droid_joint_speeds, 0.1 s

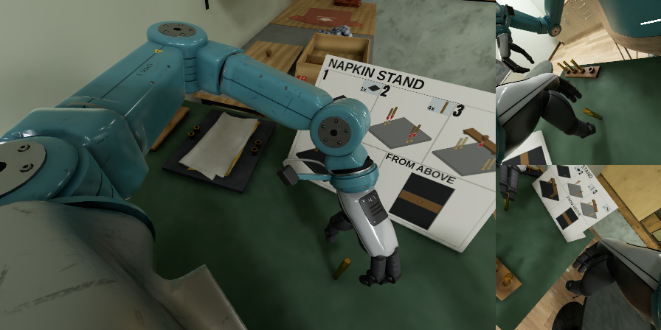R joints 52 46 -16 124 69 -97 8, 475 -228 167, 0 0 -100, 76 65 0, 30, tips 15 25 124, 21 69 126, 4 70 125. L joints 103 49 -99 124 103 -49 -28, 386 89 94, 0 0 -100, 9 100 0, 61, tips 15 -8 125, 21 -84 126, 4 -85 125. Torso joints 226. Base. Head 52 46. Camera 152 64 481, 43 55 -72, 79 -62 0

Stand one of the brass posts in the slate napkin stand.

[-0.01, 0.00, 0.00, 0.01, 0.00, 0.00, 0.00, 0.69, 0.000, 0.000, 0.000, 0.000, 0.000, 0.000, 0.000, 0.000, 0.000, -0.09, -0.03, -0.13, -0.04, -0.13, 0.14, -0.04, 0.55, -0.001, -0.033, 0.001, 0.000, 0.030, 0.001, 0.000, 0.034, 0.000, 0.001, 0.000, 0.000, 0.00, 0.00, 0.00]
